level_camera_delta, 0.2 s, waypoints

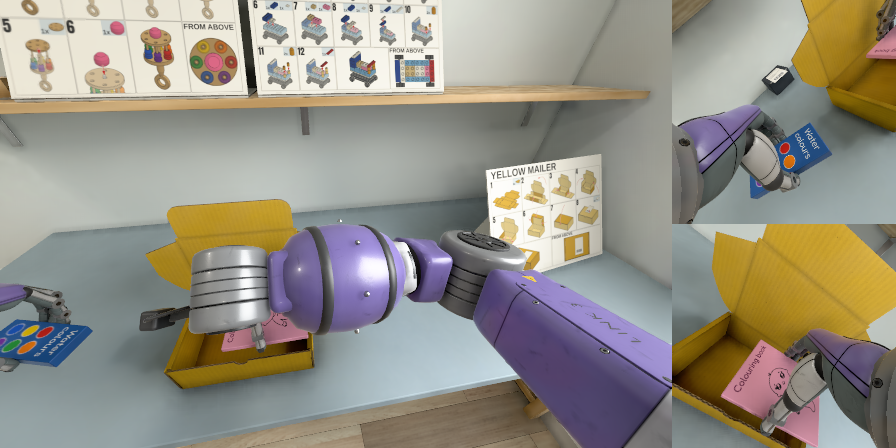R -131 367 237, -1 100 -1, -15 0 99, 96, tips 15 -10 124, 21 104 125, 4 105 125, -12 104 122. L -462 344 177, 1 100 0, -10 0 -100, 50, tips 15 -14 124, 21 -79 125, 4 -80 125, -12 -80 122. Base. Head -6 36. Camera 478, 0 58 81, 100 0 0

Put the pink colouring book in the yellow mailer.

R467509503500500501489t500532504i500481504m501492500r501495500 L500500500500500500485t501482497i500512498m500505499r500501500 B500500500 E501500
